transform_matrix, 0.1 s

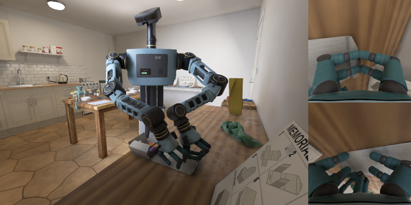R 522 96 13, 6 45 -89, -82 -48 -30, 38, tips 19 -28 112, 19 27 112, -19 28 112, -19 -28 112. L 510 194 23, 30 44 -85, 48 70 53, 0, tips 19 4 107, 19 -5 108, -19 -4 108, -19 7 108. Base. Camera 1010 -16 377, -98 3 -21, 3 100 0
right matrix: 0.566 -0.822 0.064 0.522 -0.753 -0.484 0.446 0.096 -0.336 -0.300 -0.893 0.013; gripper: 0.038; thumb: 0.019 -0.028 0.112; index: 0.019 0.027 0.112; middle: -0.019 0.028 0.112; ring: -0.019 -0.028 0.112
left matrix: -0.828 0.477 0.296 0.510 0.561 0.702 0.438 0.194 0.001 0.529 -0.849 0.023; gripper: 0.000; thumb: 0.019 0.004 0.107; index: 0.019 -0.005 0.108; middle: -0.019 -0.004 0.108; ring: -0.019 0.007 0.108
base: 0.000 0.000 0.000

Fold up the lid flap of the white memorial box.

right matrix: 0.565 -0.823 0.062 0.521 -0.749 -0.480 0.457 0.095 -0.346 -0.305 -0.887 0.007; gripper: 0.048; index: 0.019 0.041 0.118
left matrix: -0.827 0.478 0.296 0.511 0.562 0.700 0.440 0.193 0.003 0.531 -0.848 0.023; thumb: 0.019 -0.004 0.100; index: 0.019 0.008 0.096; middle: -0.019 0.008 0.096; ring: -0.019 -0.007 0.096
